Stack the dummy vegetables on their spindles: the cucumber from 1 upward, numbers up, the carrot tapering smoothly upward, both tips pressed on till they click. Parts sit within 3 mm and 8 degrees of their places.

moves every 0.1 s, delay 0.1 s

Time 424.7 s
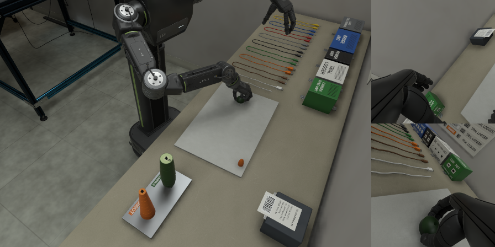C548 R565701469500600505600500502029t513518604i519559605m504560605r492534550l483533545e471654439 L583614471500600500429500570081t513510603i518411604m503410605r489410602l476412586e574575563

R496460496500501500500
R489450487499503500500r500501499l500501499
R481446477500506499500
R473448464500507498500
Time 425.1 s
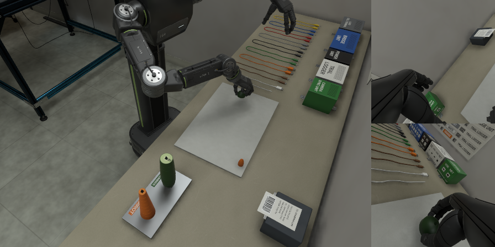C548 R564690467500600505600500501029t512519604i519559605m504560605r492534549l482533544e470648436 L583614471500600500429500570081t513510603i518411604m503410605r489410602l476412586e574575563

R466454455500508497500
R461460449500509496500r500501499l500501499
R459463446500510495500
R458465445500511495500e446481485
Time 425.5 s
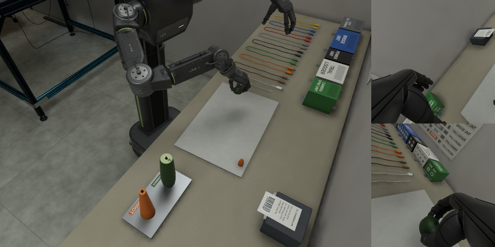C548 R555675455504600505600496493029t512519604i519559605m504560605r492535548l482534543e459642429 L583614471500600500429500570081t513510603i518411604m503410605r489410602l476412586e574575563

R458465445500511494500
R458465445500511494500
R459465445500512494500
R459466445501512495500
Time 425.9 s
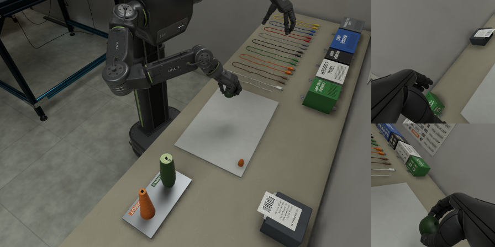C548 R542664437511599504598490481029t512519604i519559605m504560605r492535547l482535543e441636425 L583614471500600500429500570081t513510603i518411604m503410605r489410602l476412586e574576563

R459468445501513496500
R458470444501513497500
R457472444501513498500
R457475443502513499500
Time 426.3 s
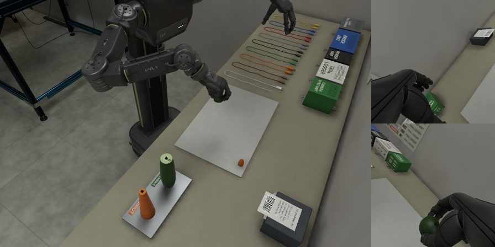C548 R529653419517598503593485467029t512519604i519559605m504560605r492535547l482535543e426631426 L583614471500600500429500570081t513510603i518411604m503410605r489410602l476412586e574576563

R457478442502513501500e474486505
R457482441502513503500t501528491r500501500
R457485440502514505500
R457489440502514507500
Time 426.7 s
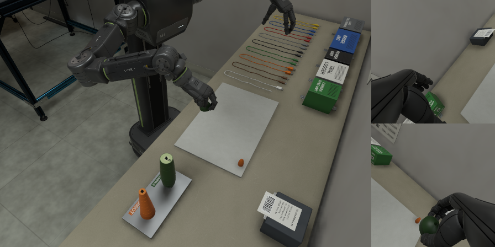C548 R515646400517598503588486454029t512519604i519559605m504560605r492536547l482535543e417627427 L583614471500600500429500570081t513510603i518411604m503410605r489410602l476412586e574576563

R457492440501514509500
R457495440501513509500
R457497441501512509500
R459500445501510507500
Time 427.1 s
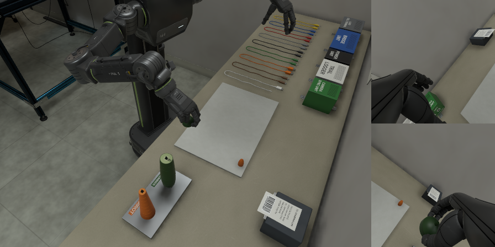C548 R501644381510599504581494441029t510518604i519559605m504560605r492536547l482535543e416625428 L583614471500600500429500570081t513510603i518411604m503410605r489410602l476412586e574576563

R463501451500508505500
R471504462
R480506473499503502500t504528490
R488505485
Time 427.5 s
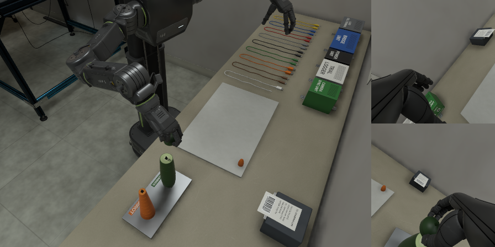C548 R489644364505600505575499434029t510518604i519559605m504560605r492536547l482535543e419624427 L583614470500600500429500570081t513510603i518411604m503410605r489410602l476412586e574576563

hold
hold
hold
hold
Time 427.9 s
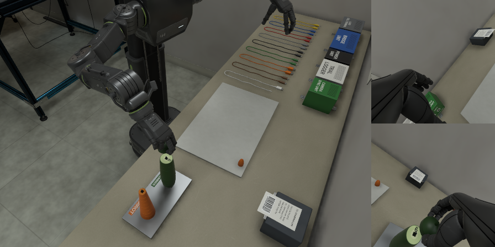C548 R486645360504600504574500433029t510518604i519559605m504560605r492536547l482535543e419624426 L583614471500600500429500570081t513510603i518411604m503410605r489410602l476412586e574576563

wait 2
R501499502
Rt505528491
R501499502
R501499502
hold
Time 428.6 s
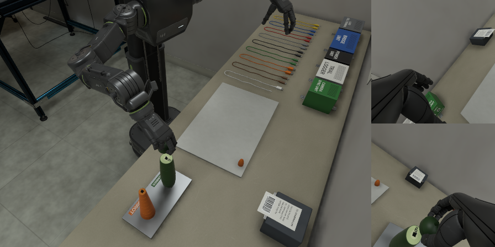C548 R486646360504600504574500433029t512518604i519559605m504560605r492536547l482535543e419624426 L583614471500600500429500570081t513510603i518411604m503410605r489410602l476412586e574576563

hold
R500506502e498499501
R501514503499500500500
R501520503
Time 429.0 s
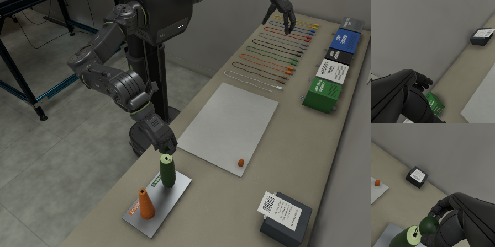C548 R486647360504600504574500433029t512518604i519559605m504560605r492536547l482535543e419624426 L583614470500600500429500570081t513510603i518411604m503410605r489410602l476412586e574575563

R500523503
R500522503
R500520503499500499500
R500514502
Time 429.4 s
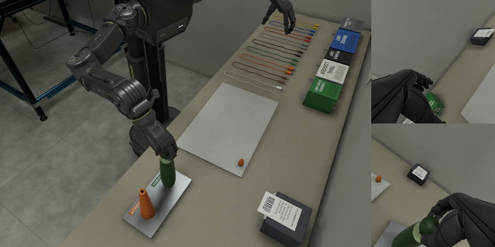C548 R486654360504600503574499433029t512518604i519559605m504560605r492536547l482535543e417626427 L583614470500600500429500570081t513510603i518411604m503410605r489410602l476412586e574575563

R500510502
R500506502
R500504502
R500503502
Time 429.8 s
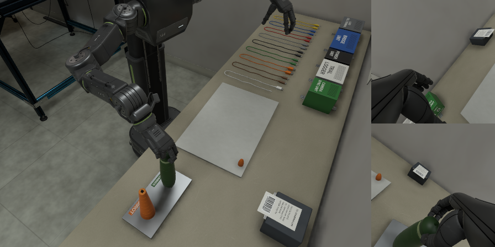C548 R486657360505600502574498433029t512518604i519559605m504560605r492536547l482535543e416627428 L583614471500600500429500570081t513510603i518411604m503410605r489410602l476412586e574575563

hold
hold
hold
R500503501t502528491
R500505501
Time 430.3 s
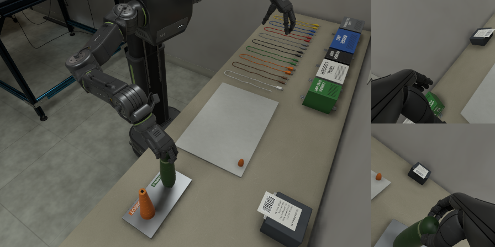C548 R486658360505600502574498433029t512518604i519559605m504560605r492536547l482535543e416627428 L583614471500600500429500570081t513510603i518411604m503410605r489410602l476412586e574575563

R500506501
R500507501
R500508501
R500510501
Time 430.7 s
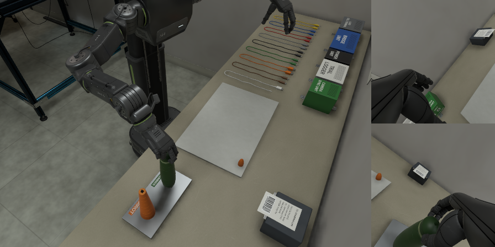C548 R486658360505600502574498433028t511518604i519558605m504560605r492536547l482535543e416628428 L583614471500600500429500570081t513510603i518411604m503410605r489410602l476412586e574575563

R500510501
R500511501
hold
hold
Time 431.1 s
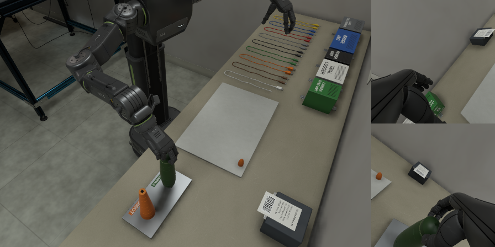C548 R486660360505600502574498433028t510518604i519558605m504560605r492536547l482535543e416628428 L583614471500600500429500570081t513510603i518411604m503410605r489410602l476412586e574575563

R500503501
R500501501
R500500501
Rt505528491
hold
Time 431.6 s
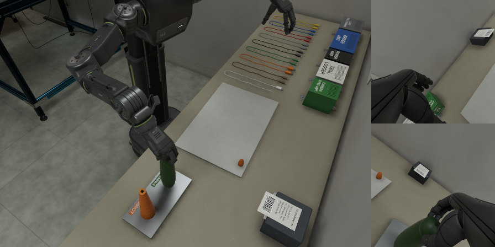C548 R486660360505600502574498433028t510518604i519558605m504560605r492536547l482535543e416628428 L583614471500600500429500570081t513510603i518411604m503410605r489410602l476412586e574575563

hold
R500499501
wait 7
Rt503521494i499490497m501490496
Rt501506499i500497499m500497499
Rt500499500i500501500m500501500
R500499502t500499500i500501500m499501500
Rt500499500i500502500m500502500
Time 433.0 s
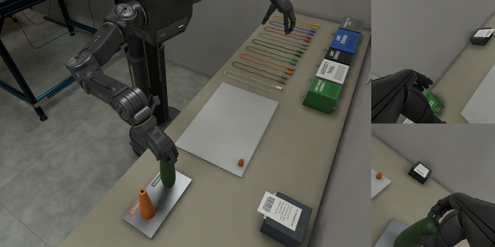C548 R486659360504600503574498433032t511515604i520559605m504561605r492536547l482535543e416628428 L583614471500600500429500570081t513510603i518411604m503410605r489410602l476412586e574575563

Rt500499500i500502500m500502500
Rt501494500i500506500m500506500r500500501l500500501
Rt501492500i500509500m500508500r500498503l500499503
Rt501494500m501506500r500499503l500498505
Rt501498500r500499505l500499503
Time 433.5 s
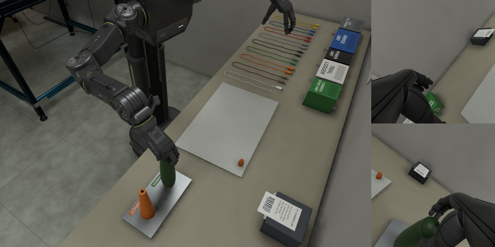C548 R486660360504600503574498433046t512509604i520567605m504568605r492535549l482534544e416628428 L583614471500600500429500570081t513510603i518411604m503410605r489410602l476412586e574575563

hold
Rl501500501
R500497502r500500502
R500490502l500500501
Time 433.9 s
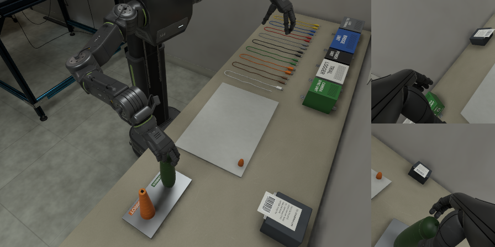C548 R486660360504600503574498433049t512509604i520569605m505570605r492535553l482533547e416628428 L583614471500600500429500570081t513510603i518411604m503410605r489410602l476412586e574575563

R503482503l500500501
R513477506r500499501l500500501
R526477510500501500500l500500501
R543485515500502500500l500500501
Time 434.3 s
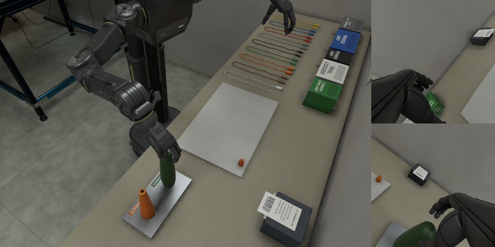C548 R488655361504600502574498433049t513509604i520570605m505570605r492534555l482533548e417627427 L583614471500600500429500570081t513510603i518411604m503410605r489410602l476412586e574575563

R555496519500503500500l500500501
R563506522500504500500
R564513523500504500500
R564518523500505500500
